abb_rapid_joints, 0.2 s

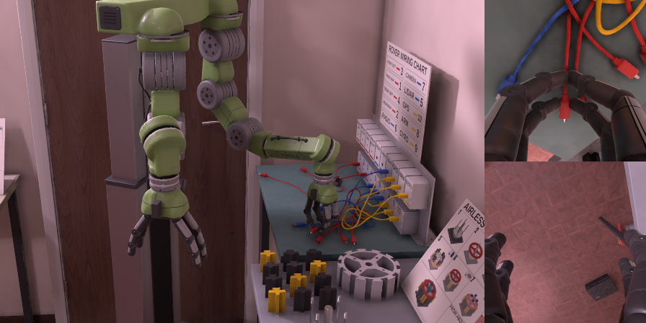R joints 63 5 83 29 110 160 43, 297 -618 265, 0 0 -100, 100 7 0, 126, tips 18 -74 147, 18 74 147, -18 74 147, -18 -74 147. L joints -19 -7 42 66 43 -125 -144, 471 63 34, 1 1 -100, 89 -45 0, 0, tips 18 7 145, 18 -3 143, -18 -12 146, -18 12 146. Torso joints 803. Base. Camera 847 -1629 918, -33 87 -37, 93 36 1
T_ROB_R: MoveAbsJ [62.8,4.5,83.3,29.1,109.5,159.9,42.6], vmax, fine, tool0;
T_ROB_R: g_MoveTo 126.1;
T_ROB_R: Set_thumb [18.4,-73.8,146.7];
T_ROB_R: Set_index [18.4,73.7,146.7];
T_ROB_R: Set_middle [-18.4,73.7,146.7];
T_ROB_R: Set_ring [-18.4,-73.7,146.7];
T_ROB_L: MoveAbsJ [-19.4,-7.1,41.8,66.0,43.0,-125.0,-143.7], vmax, fine, tool0;
T_ROB_L: g_MoveTo 0.0;
T_ROB_L: Set_thumb [18.3,7.2,144.8];
T_ROB_L: Set_index [18.4,-2.8,143.3];
T_ROB_L: Set_middle [-18.4,-12.0,146.3];
T_ROB_L: Set_ring [-18.4,11.7,146.4];
Set_torso [803.3];
Set_base [0.0,0.0,0.0];

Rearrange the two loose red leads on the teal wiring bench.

T_ROB_L: MoveAbsJ [-19.4,-7.0,41.7,65.9,43.0,-125.0,-143.7], vmax, fine, tool0;
T_ROB_L: Set_thumb [18.3,-8.9,136.8];
T_ROB_L: Set_index [18.4,17.8,131.2];
T_ROB_L: Set_middle [-18.4,17.5,130.3];
T_ROB_L: Set_ring [-18.4,-17.8,130.4];
